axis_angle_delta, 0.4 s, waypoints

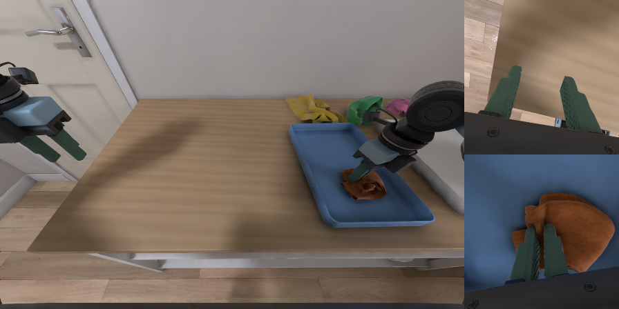R 471 -335 792, -3 8 -100, 32 -95 -8, 7. L 461 361 891, 0 0 -100, 8 -100 0, 45. Base. Head 0 49. Camera 240 0 1143, 66 0 -75, 0 -100 0

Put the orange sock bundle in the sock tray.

right position: -0.7 -0.5 1.9; rotation: 0.31 0.36 -0.88 0.1; gripper: 0.8
left position: 0.0 0.0 0.0
base: 0.0 0.0 0.0
head: -0.1 0.0
